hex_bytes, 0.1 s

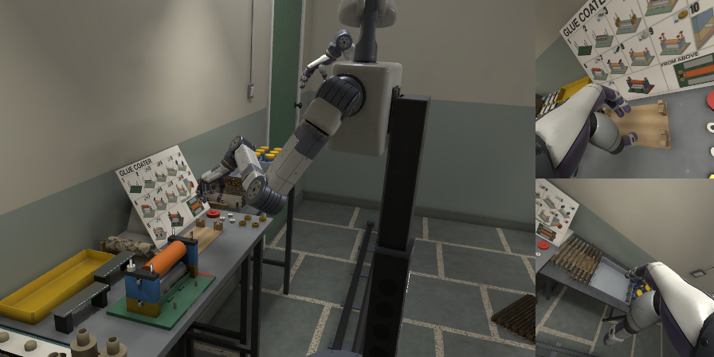R 208 186 1912, 0 100 0, -91 0 40, 96, tips 15 -12 123, 21 106 124, 4 106 125, -13 107 122, -28 104 102. L -185 562 1507, -2 100 -1, 99 2 15, 35, tips 15 -22 124, 24 -72 125, 6 -72 125, -10 -40 66, -21 -39 60. Base. Camera 701, 1 30 95, 100 -4 0

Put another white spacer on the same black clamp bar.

8008008008008008000008008008008008008008008008008008008008008008008F88658397F87F07C6A10800800800800800800800800800800800800800800800800800800
